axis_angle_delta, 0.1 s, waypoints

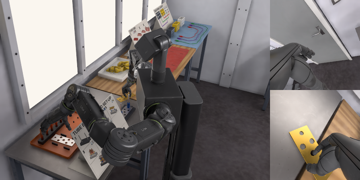R 99 -712 868, -25 17 -95, 79 -53 -30, 14, tips 13 21 104, 12 59 105, 6 36 62, -9 34 56, -18 33 50. L 493 165 1298, 0 0 -100, -100 0 0, 81, tips 13 10 103, 18 -89 104, 3 -90 105, -11 -90 102, -24 -88 86. Base. Camera 319 1102 2071, -13 -84 -53, -99 12 4

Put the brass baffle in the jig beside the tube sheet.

right position: 0.0 0.1 -0.3; rotation: 0.97 0.22 0.08 0.1; gripper: 1.5; thumb: 0.0 0.0 0.0; index: 0.0 0.1 0.0; middle: 0.0 0.1 0.0; ring: 0.0 0.0 0.0; little: 0.0 0.0 -0.1
left position: 0.0 0.0 0.0
base: 0.0 0.0 0.0
